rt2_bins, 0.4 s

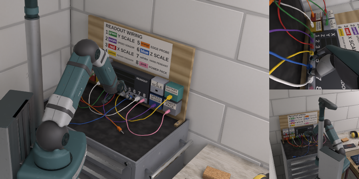R 238 662 80, 54 38 -75, -37 91 20, 2, tips 14 28 125, 26 49 120, 5 40 64. Base. Camera 471 -1155 1118, -10 87 -48, 99 15 6

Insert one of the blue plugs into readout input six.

0 129 129 128 128 128 128 255 128 128 128 128 128 128 128 128 128 128 128 128
